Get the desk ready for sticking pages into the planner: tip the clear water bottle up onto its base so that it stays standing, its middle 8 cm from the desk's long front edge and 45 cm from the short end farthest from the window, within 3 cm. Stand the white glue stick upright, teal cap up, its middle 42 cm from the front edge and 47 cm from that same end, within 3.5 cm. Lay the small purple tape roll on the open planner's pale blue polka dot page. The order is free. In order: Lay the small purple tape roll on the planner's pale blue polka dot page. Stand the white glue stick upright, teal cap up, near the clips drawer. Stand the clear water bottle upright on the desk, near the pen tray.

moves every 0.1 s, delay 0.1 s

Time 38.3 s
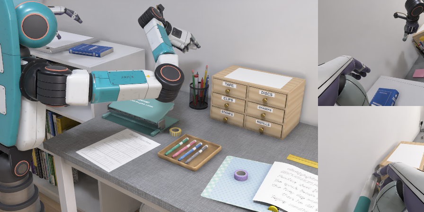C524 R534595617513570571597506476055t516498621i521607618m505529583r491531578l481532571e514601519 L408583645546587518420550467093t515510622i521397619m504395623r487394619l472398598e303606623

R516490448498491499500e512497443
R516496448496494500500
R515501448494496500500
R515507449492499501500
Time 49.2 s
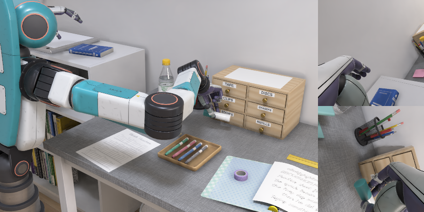C524 R556641554540591487528501596018t517530620i524564623m506562622r492528565l483531557e509598457 L408583645546587519420550467093t515510622i521397619m504395623r487394619l472398598e303606623

R500499500t501515494m500493497r500501498
Rt501520492i498489497m500490496
Rt502527488i498485496m499486494
Rt503530485i497483494m499485492
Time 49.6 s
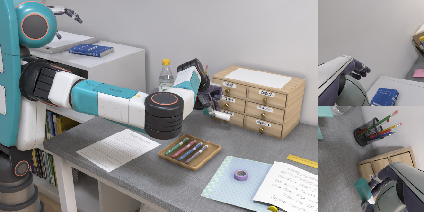C524 R556641554540591487528501596017t517531620i524564623m506562622r492529564l483531556e509598457 L408583645546587519420550467093t515510622i521397619m504395623r487394619l472398598e303606623

R501495499503500505500t503533484i497479494m499482492
R502487497506501511500t503532484
R503484496508502515500i498480494
R504486496509502516500t502529487i498483495m499484493
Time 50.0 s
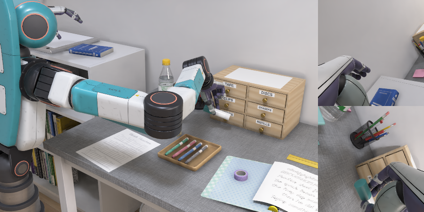C524 R556637554530595492529499596016t517530620i524563623m507561622r492529564l483531556e508597456 L408583645546587519420550467093t515510622i521397619m504395623r487394619l472398598e303606623

R505489495509501516500t502524490i498486496m499487494
R505491495509501516500t501519493i498490498m498490496
R505493495509502516500t501515495i498492498m498492497
R504495495509502516500t501512497i498494499m498494498
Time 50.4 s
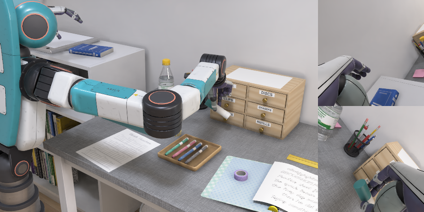C524 R557633552505600505532494594017t517530621i524563623m507561622r492529564l483531556e508596455 L408583645546587519420550467093t515510622i521397619m504395623r487394619l472398598e303606623

R504495494509502516500t501509497i499495499m500495498
R504497494509502516500t501508498i499496499m500496498
R505499494509502516500t500507498m500497499
R505499494509501516500t501513496i499495499m500495498
